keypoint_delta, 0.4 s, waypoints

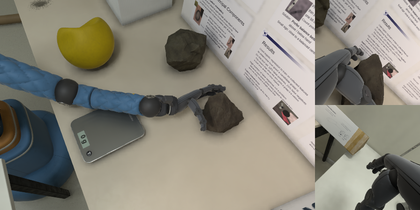R -576 523 -70, 0 100 0, 48 0 -88, 96, tips 17 -13 122, 29 106 123, 6 107 125, -18 107 121. L 190 651 309, 86 16 -49, -48 -9 -87, 96, tips 17 37 106, 32 -130 106, 6 -131 107, -21 -131 103. Camera 720, -1 89 45, 100 1 0

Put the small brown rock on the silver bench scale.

R500500500500500500500500500 L508510487512498510499501506t500500500i500500500m500500500r500500500
